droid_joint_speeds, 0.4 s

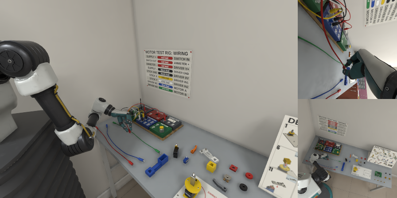R joints -2 11 90 -45 -109 57, 251 -433 86, -60 -26 -76, 23 -96 14, 0, tips 15 35 125, 16 56 126, 7 45 64, -10 42 57, -22 42 52. Torso joints 452. Base. Camera -463 -476 580, 91 -11 -41, -15 -99 -7

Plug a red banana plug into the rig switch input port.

[0.07, 0.25, 0.34, 0.23, 0.06, 0.30, 1.00, 0.000, -0.007, 0.003, 0.000, 0.005, 0.001, 0.000, -0.002, 0.001, 0.000, 0.000, 0.000, 0.002, -0.003, 0.003, 0.000, 0.000, 0.000, 0.000]
